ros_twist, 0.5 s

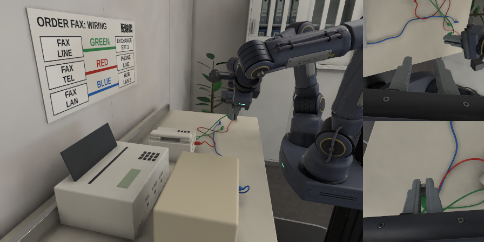R 403 4 153, -2 0 -100, 81 59 -2, 7. L 389 266 283, 15 -70 -70, 1 -71 71, 34. Base. Camera 373 1021 492, 24 -91 -34, -97 -26 2

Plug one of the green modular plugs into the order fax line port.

right_twist: {linear: {x: 0.034, y: 0.038, z: 0.035}, angular: {x: -0.02, y: 0.17, z: -0.69}}
right_gripper: {position: 0.000}
left_twist: {linear: {x: 0.000, y: 0.001, z: 0.000}, angular: {x: 0.00, y: 0.00, z: 0.00}}
left_gripper: {position: 0.034}
cmd_vel: {linear: {x: 0.000, y: 0.000}, angular: {z: 0.000}}
